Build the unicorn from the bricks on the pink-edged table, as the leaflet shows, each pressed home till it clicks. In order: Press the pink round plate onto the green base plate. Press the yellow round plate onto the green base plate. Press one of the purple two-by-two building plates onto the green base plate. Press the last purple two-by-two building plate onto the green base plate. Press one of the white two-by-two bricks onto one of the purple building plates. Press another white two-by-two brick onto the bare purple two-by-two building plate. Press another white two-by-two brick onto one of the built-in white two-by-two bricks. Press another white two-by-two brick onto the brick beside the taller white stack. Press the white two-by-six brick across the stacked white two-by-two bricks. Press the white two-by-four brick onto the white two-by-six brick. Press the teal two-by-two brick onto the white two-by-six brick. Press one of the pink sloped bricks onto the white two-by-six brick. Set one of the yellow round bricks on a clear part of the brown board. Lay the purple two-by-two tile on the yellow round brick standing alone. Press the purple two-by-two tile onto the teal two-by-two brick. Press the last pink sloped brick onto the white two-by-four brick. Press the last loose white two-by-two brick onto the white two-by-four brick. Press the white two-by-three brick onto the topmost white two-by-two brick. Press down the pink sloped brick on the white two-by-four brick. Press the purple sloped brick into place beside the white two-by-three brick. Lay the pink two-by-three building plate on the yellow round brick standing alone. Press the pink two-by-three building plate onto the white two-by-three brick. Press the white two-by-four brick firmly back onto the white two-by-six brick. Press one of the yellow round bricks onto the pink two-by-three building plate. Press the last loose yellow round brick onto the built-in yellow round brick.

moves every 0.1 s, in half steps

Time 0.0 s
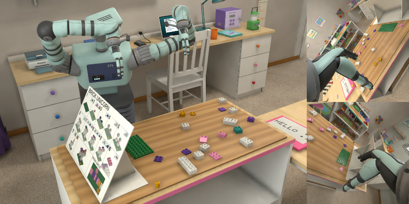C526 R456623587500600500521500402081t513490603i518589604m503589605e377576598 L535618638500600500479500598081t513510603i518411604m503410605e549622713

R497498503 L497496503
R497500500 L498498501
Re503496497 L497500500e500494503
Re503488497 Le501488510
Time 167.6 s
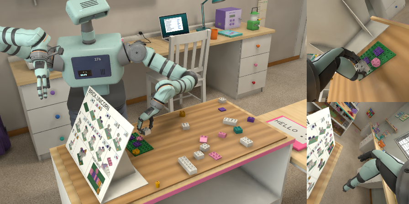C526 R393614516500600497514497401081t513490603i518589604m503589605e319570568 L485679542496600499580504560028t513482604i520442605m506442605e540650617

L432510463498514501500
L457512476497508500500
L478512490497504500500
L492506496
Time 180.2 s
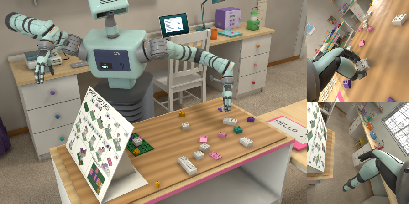C526 R383614552499600497479497402081t513490603i518589604m503589605e331570625 L582678589501600497502503600028t513481604i520440605m506440605e562641682

L399492467500524503500
L399492467498526501500
L398492468498526501500
L398494468500528503500e519508460
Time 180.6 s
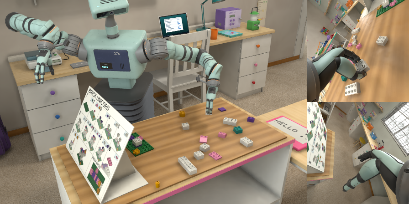C526 R383614552499600497479497402081t513490603i518589604m503589605e331570625 L560677581500600497521503598028t513481604i520440605m506440605e565640677

L399496467500528503500
L399496467500528503500
L399496467500528503500
L399496467498528501500
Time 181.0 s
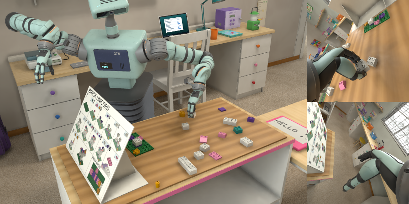C526 R383614552499600497479497402081t513490603i518589604m503589605e331570625 L538677573498600497540503591028t513481604i520440605m506440605e570641665

L399496467498528501500e519510414
L399496470500528503500
L399496470500528503500t501493499i500503499m499503499
L399496467498526501500
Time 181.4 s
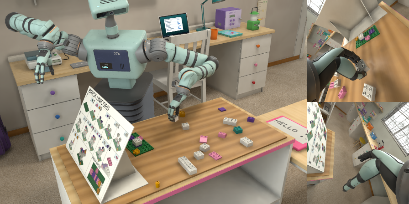C526 R383614552499600497479497402081t513490603i518589604m503589605e331570626 L516678566497600498559503581028t513481604i520440605m505440605e574642645

L399496467498524501500e493506386
L399496467500524503500e482514385
L399498467500524503500e470522387
L399498467500524503500e456532391
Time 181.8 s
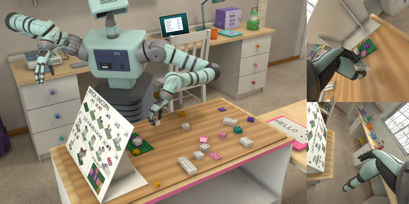C526 R383615552499600497479497402081t513490603i518589604m503589605e331570626 L494678559496600499572504569028t513480604i520440605m505440605e570644619

R500496503 L401498466500522503500e443540399
L401502469498518501500e434544406
L412506472498516501500e434542425
L427508478498512501500
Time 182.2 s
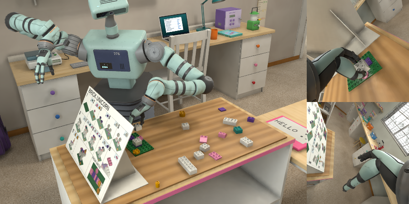C526 R383614552499600497479497402081t513490603i518589604m503589605e331570626 L473680551496600499581504558028t513480604i520440605m505440605e557652599

L453512487498506501500
L478514495
L493508498
hold
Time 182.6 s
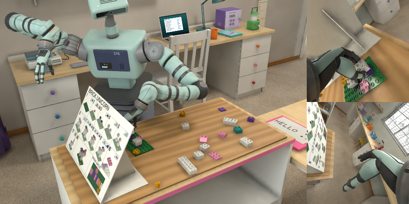C526 R383614552499600497479497402081t513490603i518589604m503589605e331570626 L466682549495600499583504556028t513480604i520440605m505440605e551656596

hold
hold
hold
L500506500506506500500
L502514499508510501500
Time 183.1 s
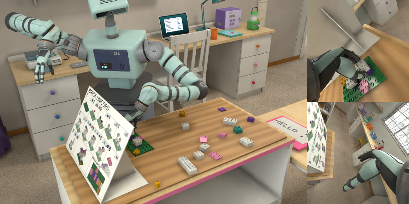C526 R383614552499600497479497402081t513490603i518589604m503589605e331570626 L466684549495600502584503554028t513480604i520440605m505440605e551656595

L502514499
L500512500
L498508501
L500504503
